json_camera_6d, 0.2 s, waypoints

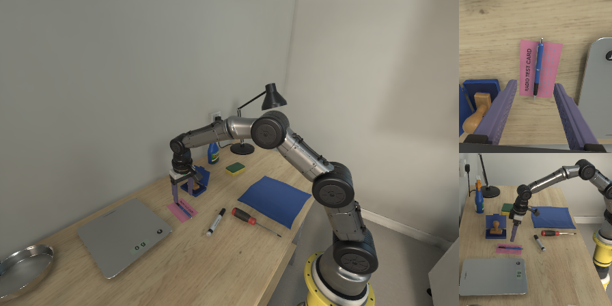R -181 166 715, -12 82 56, -72 32 -62, 53. Camera 556, 0 -89 -45
{"arm": {"position": [-0.181, 0.166, 0.715], "rotation": [0.686, 0.479, -0.548, -0.717, 0.317, -0.620], "gripper": 0.053}}

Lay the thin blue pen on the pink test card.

{"arm": {"position": [-0.164, 0.136, 0.690], "rotation": [0.686, 0.479, -0.548, -0.717, 0.317, -0.620], "gripper": 0.070}}
